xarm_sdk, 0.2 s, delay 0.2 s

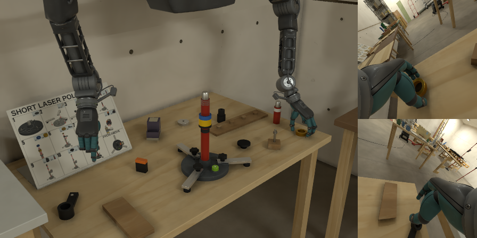R 133 -533 213, 0 0 -100, 83 -56 0, 29, tips 15 16 124, 15 77 126, 6 43 74, -10 40 66. L 249 399 17, 0 0 -100, -99 -12 0, 61, tips 15 -8 125, 23 -85 125, 6 -85 126, -10 -40 66. Base. Camera 1107 -971 805, -71 56 -42, 63 78 -2
right.set_servo_cartesian([132.7, -532.9, 213.0, -179.8, 0.0, 56.0])
right.set_gripper_position(257)
right.move_thumb(14.5, 16.2, 124.1)
right.move_index(15.1, 77.0, 125.6)
right.move_middle(6.1, 43.5, 74.0)
right.move_ring(-10.0, 40.2, 65.9)
left.set_servo_cartesian([248.6, 399.3, 16.9, -180.0, -0.1, -83.2])
left.set_gripper_position(544)
left.move_thumb(15.1, -8.4, 124.6)
left.move_index(23.4, -84.7, 125.4)
left.move_middle(6.0, -85.0, 125.5)
left.move_ring(-9.8, -40.1, 65.7)
base.move(0.0, 0.0, 0.0)

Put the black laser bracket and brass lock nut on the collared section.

right.set_gripper_position(256)
right.move_thumb(14.8, 16.1, 124.1)
right.move_index(15.3, 76.9, 125.3)
right.move_middle(6.0, 43.5, 74.2)
right.move_ring(-10.0, 40.2, 65.3)
left.set_servo_cartesian([248.4, 399.5, 16.8, -180.0, -0.1, -83.2])
left.set_gripper_position(409)
left.move_thumb(15.3, -15.4, 124.6)
left.move_index(23.4, -75.6, 125.5)
left.move_middle(5.9, -75.9, 125.6)
left.move_ring(-9.8, -40.4, 65.2)
base.move(0.0, 0.2, 0.0)
